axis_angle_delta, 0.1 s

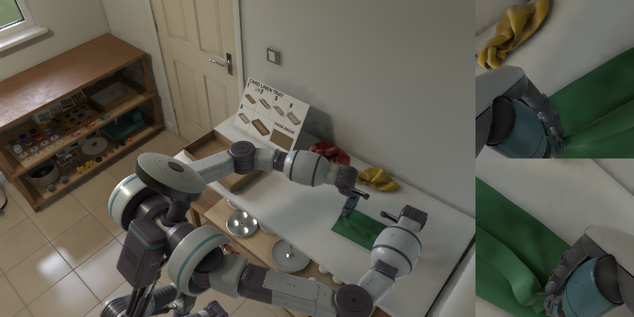R 772 -587 848, -35 -5 -94, 93 14 -35, 0, tips 23 50 151, 30 71 153, 6 70 153. L 775 -345 857, -35 -5 -94, -93 -13 35, 0, tips 22 -52 151, 30 -69 154, 6 -66 153. Base. Camera -260 -816 2293, 47 53 -71, 71 -70 -6

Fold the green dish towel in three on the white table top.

right position: 0.5 0.1 -0.4; rotation: -0.18 0.98 0.00 1.1; thumb: 0.0 0.9 -0.3; index: 0.0 -0.7 -0.2; middle: 0.0 -0.2 -0.1
left position: 0.9 0.1 -0.9; rotation: -0.60 0.80 0.00 1.0; thumb: 0.1 -1.1 -0.4; index: 0.0 1.0 -0.3; middle: 0.0 0.2 -0.1
base: 0.0 0.0 0.0
